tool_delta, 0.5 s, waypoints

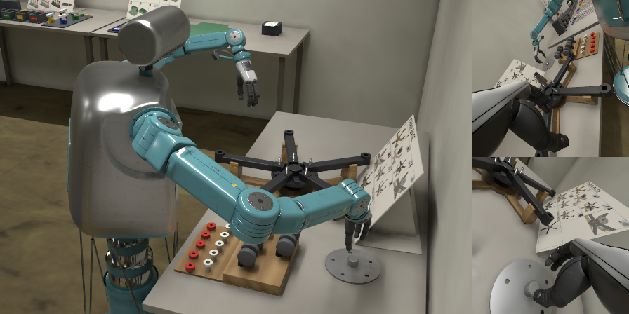R 341 862 1194, -1 100 0, 60 0 80, 48, tips 15 15 124, 24 78 125, 6 79 125. L 52 698 1814, 0 100 0, -51 0 86, 55, tips 15 -12 125, 24 -82 126, 6 -82 126. Base. Camera 941, 1 46 89, 100 -2 0

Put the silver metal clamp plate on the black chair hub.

R492497509499499504501t500500500i500500500m500500501 L500500500t500500500i500501500m500501500 B500500500
